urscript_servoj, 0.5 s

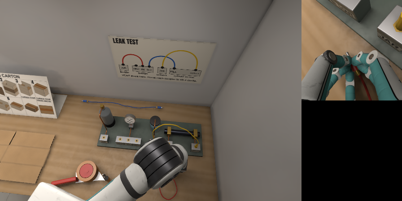R joints 33 60 105 46 48 16, 455 -98 38, 2 63 -78, -2 -78 -63, 15, tips 0 -11 143, 11 -3 142, 13 11 144, -13 12 144, -10 -3 142. Torso joints 788. Base. Camera 235 -199 1069, 49 19 -85, 37 -93 0
servoj([0.5816, 1.0514, 1.8350, 0.8059, 0.8361, 0.2849])
rq_move(231)
set_thumb([0.000, -0.011, 0.143])
set_index([0.011, -0.003, 0.142])
set_middle([0.013, 0.011, 0.144])
set_ring([-0.013, 0.012, 0.144])
set_little([-0.010, -0.003, 0.142])
set_torso([0.788])
set_base([0.000, 0.000, 0.0000])

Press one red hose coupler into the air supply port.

servoj([0.5760, 1.0349, 1.8476, 0.8068, 0.8393, 0.2904])
rq_move(255)
set_thumb([0.000, -0.009, 0.142])
set_index([0.008, -0.003, 0.140])
set_middle([0.006, 0.008, 0.140])
set_ring([-0.006, 0.009, 0.141])
set_little([-0.007, -0.002, 0.141])
set_base([0.000, 0.000, -0.0001])
